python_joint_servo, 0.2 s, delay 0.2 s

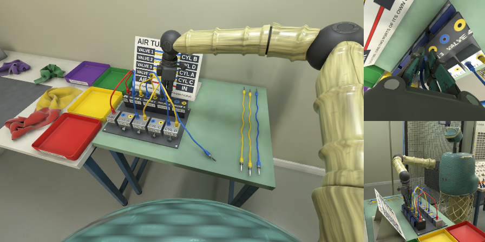R joints 102 22 76 94 106 71 147, 750 89 940, -3 17 -99, -98 -19 0, 12. Torso joints 603. Camera 128 1 1448, 65 1 -76, 2 -100 0
arm.servo_j([1.784, 0.377, 1.318, 1.632, 1.855, 1.243, 2.569])
arm.gripper.move(0.012)
torso.move(0.603)

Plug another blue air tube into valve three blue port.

arm.servo_j([1.779, 0.375, 1.313, 1.633, 1.850, 1.236, 2.572])
arm.gripper.move(0.000)
